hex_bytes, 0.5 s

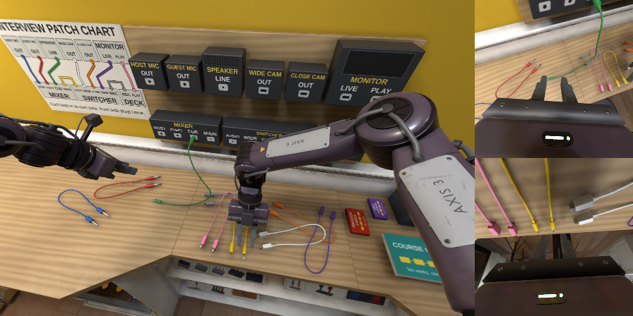R 26 602 263, -7 85 -52, 99 0 -14, 27. L -312 430 399, 31 82 48, 85 0 -53, 28. Base. Head -2 44. Camera 656, 0 70 72, 100 0 0

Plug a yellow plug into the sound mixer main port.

8028008147F47FA7F1BA28028057FE800800800BE7800800800800800
